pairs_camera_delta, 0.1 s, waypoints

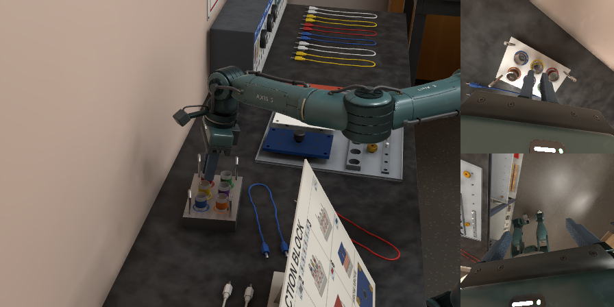R 771 -371 1701, -2 85 52, 94 -17 31, 110. L -46 38 1458, -19 85 49, -16 -52 84, 15. Base. Camera 889, 2 -85 -52

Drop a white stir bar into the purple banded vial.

R: position x=+0 y=+0 z=+0 | L: position x=+17 y=-16 z=-6 rotation rx=+0.1 ry=+0.4 rz=+0.4 | base forward=+0 left=+0 turn_left=+0.0
